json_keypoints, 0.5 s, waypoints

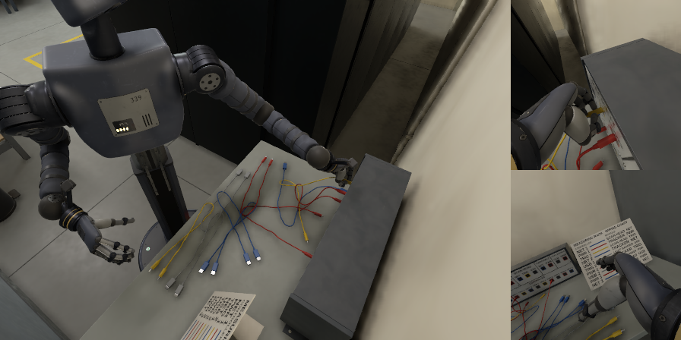R 311 -115 244, 22 86 -46, 97 -14 20, 96, tips 15 -12 123, 21 106 124, 4 106 125, -13 107 122, -28 104 102. L 390 621 169, 41 21 -88, 46 -89 0, 0, tips 14 -38 106, 18 -59 109, 6 -45 62, -10 -43 56, -22 -42 51. Base. Camera 778 25 979, -56 30 -77, 44 90 3
{"right": {"points": [284.6, -218.8, 298.7, 254.6, -107.3, 231.9, 367.1, -123.6, 255.2], "thumb": [15.0, -12.1, 123.0], "index": [21.1, 105.7, 124.2], "middle": [4.0, 106.4, 125.3], "ring": [-12.5, 106.8, 121.6], "little": [-28.2, 104.4, 102.2]}, "left": {"points": [340.6, 595.5, 274.7, 395.0, 612.2, 168.6, 385.8, 629.9, 168.5], "thumb": [14.0, -37.7, 105.6], "index": [18.1, -58.8, 108.8], "middle": [6.1, -44.8, 62.2], "ring": [-10.3, -43.4, 56.1], "little": [-21.9, -41.8, 50.7]}, "base": [0.0, 0.0, 0.000]}

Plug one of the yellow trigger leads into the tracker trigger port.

{"right": {"points": [288.2, -219.1, 297.6, 258.0, -107.7, 231.0, 370.6, -123.9, 253.9], "thumb": [14.9, -12.0, 123.1], "index": [21.1, 105.6, 124.3], "middle": [3.9, 106.3, 125.3], "ring": [-12.6, 106.7, 121.6], "little": [-28.2, 104.3, 102.2]}, "left": {"points": [334.9, 593.6, 274.6, 389.4, 610.2, 168.5, 380.1, 628.0, 168.5], "thumb": [13.9, -36.0, 105.9], "index": [18.0, -60.2, 109.1], "middle": [6.1, -45.4, 61.6], "ring": [-10.4, -43.5, 56.1], "little": [-22.0, -42.0, 50.9]}, "base": [0.5, 0.0, -0.003]}
